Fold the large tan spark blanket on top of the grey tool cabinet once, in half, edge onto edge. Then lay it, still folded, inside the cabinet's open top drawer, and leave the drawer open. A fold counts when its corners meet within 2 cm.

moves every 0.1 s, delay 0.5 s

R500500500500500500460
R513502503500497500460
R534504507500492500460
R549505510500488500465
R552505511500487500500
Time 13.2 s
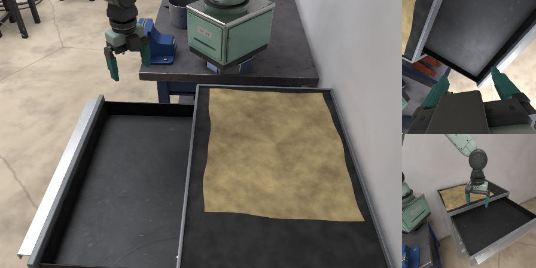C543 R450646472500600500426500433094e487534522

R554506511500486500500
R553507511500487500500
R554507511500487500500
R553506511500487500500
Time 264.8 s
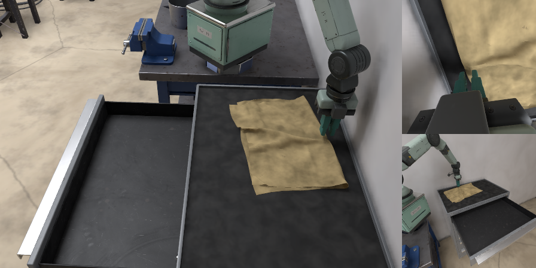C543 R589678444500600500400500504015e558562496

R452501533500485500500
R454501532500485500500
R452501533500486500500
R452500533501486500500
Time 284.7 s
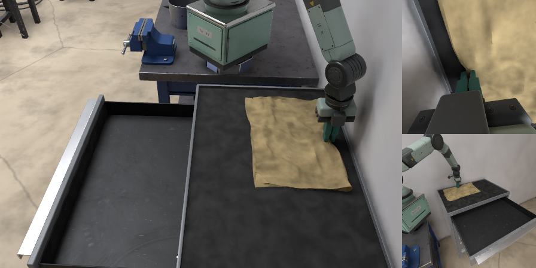C543 R592685444506600500400506504007e555569492

R496486500500500504500
hold
hold
hold
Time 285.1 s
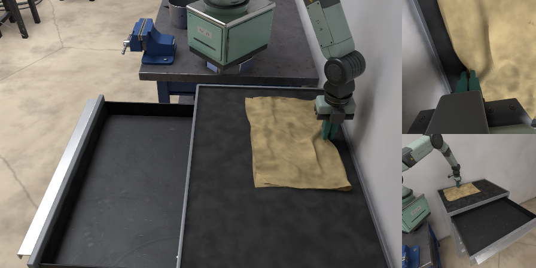C543 R591682445505600500400505504007e554567492

hold
hold
R497498500
R483485501
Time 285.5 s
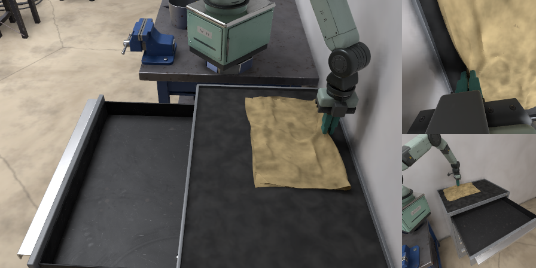C543 R589677445500600500400500504007e555563495

R467471501
R457462502
R456464503
R453466503
R451471503
R447477503
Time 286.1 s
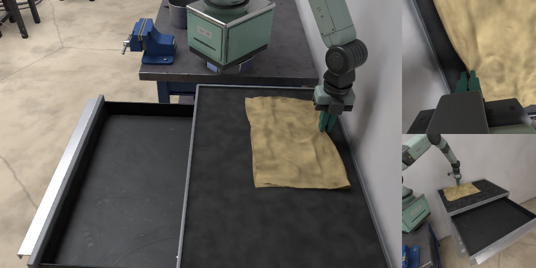C543 R585673445500600500400500504007e554561495

R446484503
R443490503
R444495503
R443497503e467494505
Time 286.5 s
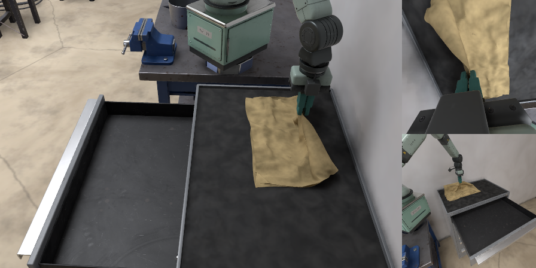C543 R569661445500600500400501504007e541547500

R445498504
R443499504
R444501504
R443501503
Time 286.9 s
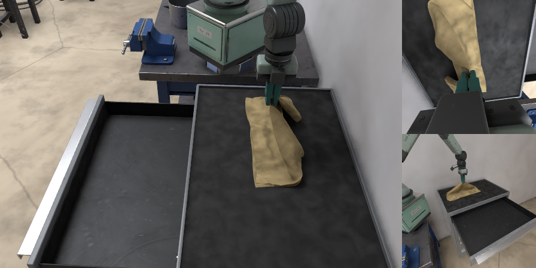C543 R543653446500600500400500504007e528540505

R443500503
R442501503
R447502503
R466501502
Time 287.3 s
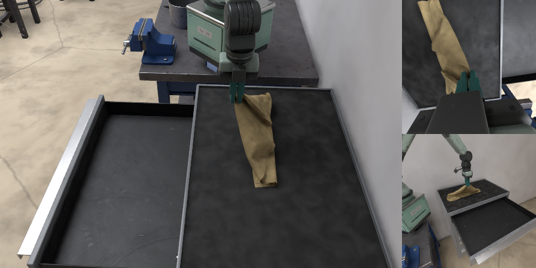C543 R520652448500600500400500504007e515538507

R486500501
hold
hold
hold
